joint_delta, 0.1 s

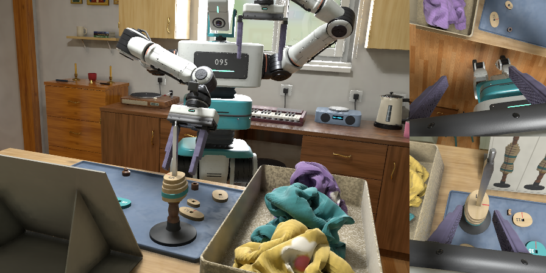R joints 105 14 -117 76 -106 69 -89, 662 -129 183, 53 -23 -82, -39 -92 0, 64. L joints 127 31 -70 105 -45 115 -90, 281 120 455, 0 0 -100, 0 -100 0, 128. Torso joints 402. Base. Camera 1606 -98 514, -97 3 -25, 2 100 4

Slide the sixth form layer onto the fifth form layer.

R518506505548501521532500 B500500500
